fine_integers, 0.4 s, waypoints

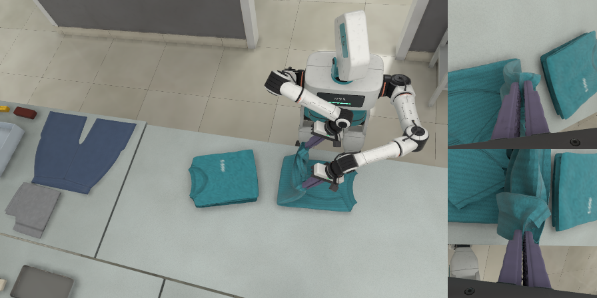R 347 -111 1043, 9 -50 -86, 4 -86 50, 3. L 543 -99 1044, 12 -55 -83, 3 -83 55, 7. Base. Camera 1095 -79 2540, -40 -25 -88, -21 96 -18
34677,-11150,104269,26161,840,1012,338,54303,-9945,104366,25520,877,1373,710,0,0,0

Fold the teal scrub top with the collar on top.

34574,-6567,100926,26624,871,1135,35,54234,-5380,100959,25891,900,1295,733,0,2,-2
